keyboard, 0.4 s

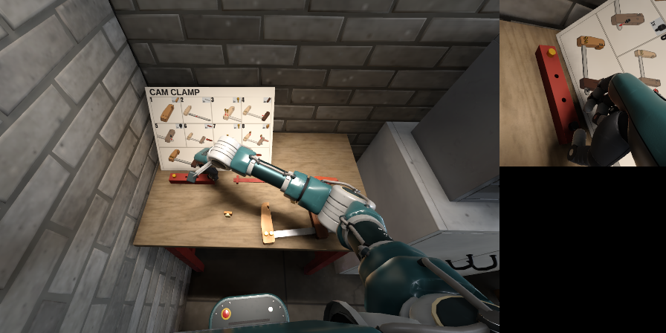R -149 628 404, 0 100 -1, -71 1 71, 14, tips 17 26 106, 17 67 107, 6 43 74, -9 40 66, -21 39 59. Base. Head -5 55. Camera 674, 0 82 57, 100 0 0

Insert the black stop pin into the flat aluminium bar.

> d1 f13 x1 thumb 1 0 0 index 0 0 1 middle 0 1 0
